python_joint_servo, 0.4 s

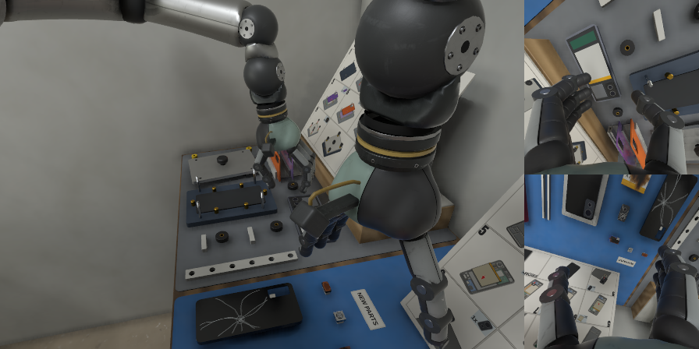R joints 120 46 -124 133 -68 8 82, 398 -220 193, 0 0 -100, 0 100 0, 126, tips 0 -75 145, 23 74 147, 0 74 147, -23 74 147. L joints 84 33 -99 97 -68 -8 101, 545 103 88, 10 -16 -98, -61 77 -19, 59, tips 0 39 145, 23 -38 146, 0 -38 146, -23 -38 146. Torso joints 755. Base. Camera 188 -349 464, 46 71 -53, 82 -57 -5
right.servo_j([2.099, 0.811, -2.162, 2.317, -1.192, 0.133, 1.425])
right.gripper.move(0.126)
right.move_thumb(0.000, -0.075, 0.145)
right.move_index(0.023, 0.074, 0.147)
right.move_middle(0.000, 0.074, 0.147)
right.move_ring(-0.023, 0.074, 0.147)
left.servo_j([1.467, 0.568, -1.720, 1.697, -1.183, -0.135, 1.764])
left.gripper.move(0.059)
left.move_thumb(0.000, 0.039, 0.145)
left.move_index(0.023, -0.038, 0.146)
left.move_middle(0.000, -0.038, 0.146)
left.move_ring(-0.023, -0.038, 0.146)
torso.move(0.755)
base.move(0.000, 0.000, 0.000)

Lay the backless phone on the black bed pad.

right.servo_j([2.100, 0.809, -2.160, 2.322, -1.192, 0.132, 1.431])
left.servo_j([1.466, 0.191, -1.854, 1.259, -1.249, -0.010, 2.174])
left.gripper.move(0.060)
left.move_thumb(0.000, 0.040, 0.145)
left.move_middle(0.000, -0.037, 0.146)
